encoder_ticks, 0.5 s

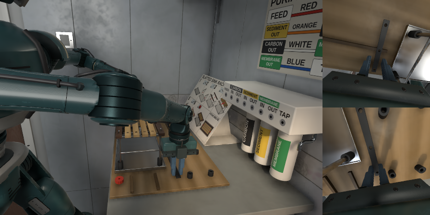R joints 84 -2 -113 56 -82 67 143, 520 30 21, 0 1 -100, 100 9 0, 15. L joints 54 86 -74 112 81 -70 32, 350 411 53, 1 -4 -100, 7 -100 4, 30. Torso joints 403. Base. Camera 398 -526 432, 11 95 -31, 99 -10 3
3006,2023,763,2690,1118,2816,3674,15,2657,3022,1202,3326,2973,1250,2407,30,403,0,0,2048

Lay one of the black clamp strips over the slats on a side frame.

3006,2023,763,2690,1118,2816,3674,0,2645,3005,1194,3318,2956,1259,2424,30,403,0,0,2048
